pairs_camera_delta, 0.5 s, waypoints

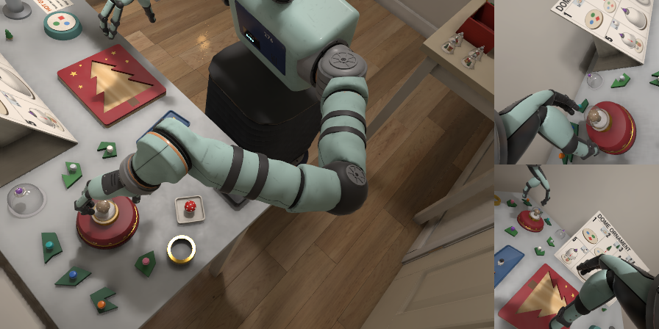R -240 -289 729, -20 48 85, -74 49 -45, 81, tips 13 -10 103, 18 89 104, 3 90 105. L -236 67 618, -19 48 86, 95 -13 29, 62, tips 13 -2 104, 18 -76 106, 3 -77 105. Base. Camera 725, 20 -49 -85

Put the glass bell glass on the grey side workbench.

R: position x=+0 y=+0 z=+0 | L: position x=-29 y=+5 z=+27 rotation rx=-1.3 ry=+1.8 rz=+3.5 grip=+1 thumb thumb_x=+0 thumb_y=+0 thumb_z=+0 index index_x=+0 index_y=+0 index_z=+0 middle middle_x=+0 middle_y=+1 middle_z=+0 | base forward=+0 left=+0 turn_left=+0.0
